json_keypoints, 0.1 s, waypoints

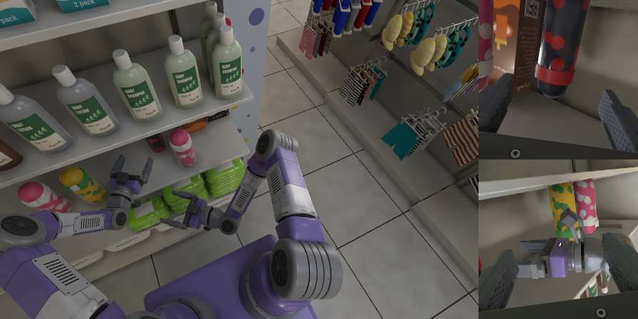R 400 68 76, 64 76 -9, -77 64 0, 94. L 594 122 138, 85 -51 -8, 52 86 0, 94. Camera 31 -28 915, 46 -21 -86, -42 -91 0
{"right": {"points": [323.6, -23.2, 86.1, 444.1, 31.8, 75.9, 356.7, 105.0, 75.4]}, "left": {"points": [492.0, 184.0, 148.0, 623.8, 171.3, 137.9, 565.1, 73.6, 138.1]}}

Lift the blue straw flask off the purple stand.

{"right": {"points": [323.6, -23.2, 86.2, 444.0, 31.9, 75.9, 356.6, 105.0, 75.5]}, "left": {"points": [498.8, 180.7, 146.7, 630.6, 167.9, 136.4, 571.8, 70.2, 136.6]}}
